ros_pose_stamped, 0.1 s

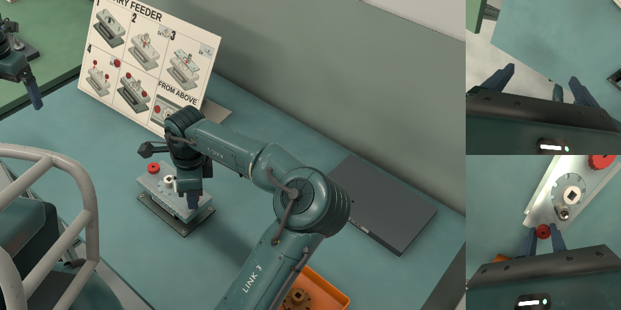R 417 -63 85, 0 0 -100, 91 42 0, 27. L 472 396 179, 0 0 -100, 0 -100 0, 110. Base. Camera -116 -350 874, 63 23 -74, 35 -94 0
right_pose: {position: {x: 0.4165, y: -0.0632, z: 0.0853}, orientation: {x: -0.538, y: -0.843, z: 0.001, w: 0.000}}
right_gripper: {position: 0.0265}
left_pose: {position: {x: 0.4722, y: 0.3957, z: 0.1787}, orientation: {x: -1.000, y: 0.000, z: 0.000, w: 0.000}}
left_gripper: {position: 0.1100}
base: {forward: 0.0000, left: 0.0000, turn_left: 0.000}

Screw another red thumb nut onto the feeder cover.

right_pose: {position: {x: 0.4174, y: -0.0631, z: 0.0856}, orientation: {x: -0.678, y: -0.735, z: 0.001, w: 0.001}}
right_gripper: {position: 0.0405}
left_pose: {position: {x: 0.4726, y: 0.3957, z: 0.1787}, orientation: {x: -1.000, y: 0.000, z: 0.000, w: 0.000}}
base: {forward: -0.0002, left: 0.0000, turn_left: 0.000}
